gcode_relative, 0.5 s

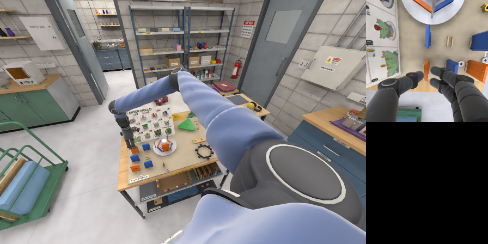R 855 -176 984, 0 0 -100, -91 42 0, 14, tips 0 -19 176, 15 17 178, -15 17 178. Base. Camera 123 -62 1758, 57 -50 -65, -66 -75 0

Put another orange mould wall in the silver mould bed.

G91 G1 X1.8 Y0.8 Z-26.7 A0.1 B0.0 C1.5 S27.5
M100 (thumb) 0.0 -6.9 0.0
M100 (index) 0.0 6.9 0.0
M100 (middle) 0.0 6.9 0.1
